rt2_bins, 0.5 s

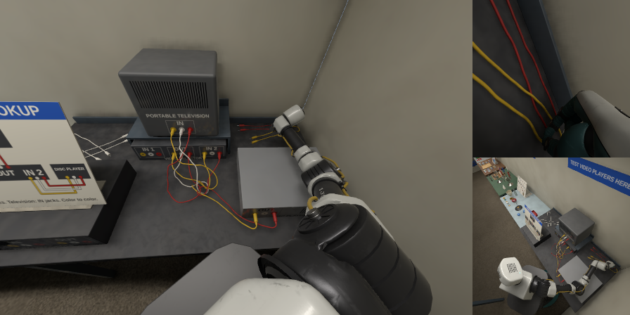R 443 -744 25, -21 -46 -86, 91 -42 0, 0, tips 15 43 122, 17 53 123, 6 45 63, -10 43 56, -22 42 51. Base. Head -38 45. Camera 95 -56 582, 49 -43 -76, -62 -79 5

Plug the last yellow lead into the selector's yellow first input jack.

0 129 128 126 126 129 128 255 128 126 131 128 130 131 128 126 137 128 126 136 128 126 134 128 128 128 128 128
